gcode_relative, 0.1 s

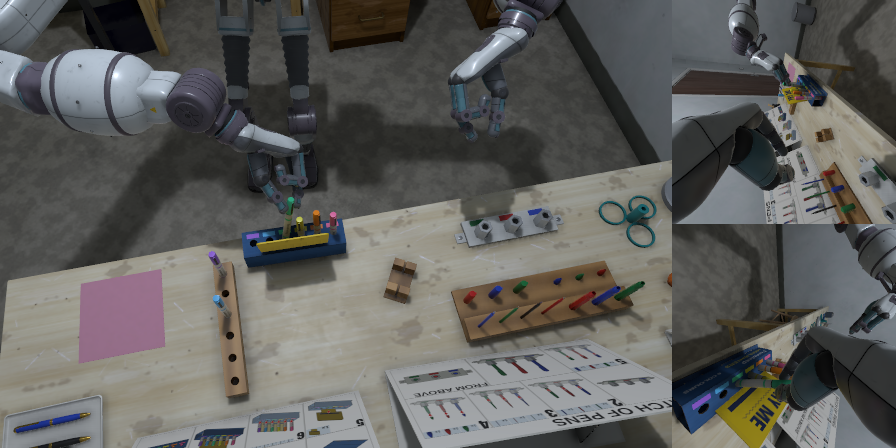R 686 122 162, 72 24 -65, -47 86 -21, 0, tips 22 45 153, 24 73 155, 9 56 79. L 599 481 272, 75 18 -64, -23 97 0, 8, tips 22 -38 154, 23 -78 155, 9 -54 93. Base. Camera 1138 203 987, -44 1 -90, 1 100 1

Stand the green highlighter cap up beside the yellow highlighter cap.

T1 G91 G1 X5.4 Y-3.0 Z-3.5 A1.9 B2.6 C0.0 S0.0
T2 G91 G1 X0.0 Y0.0 Z0.0 A0.0 B0.0 C0.0 S7.5
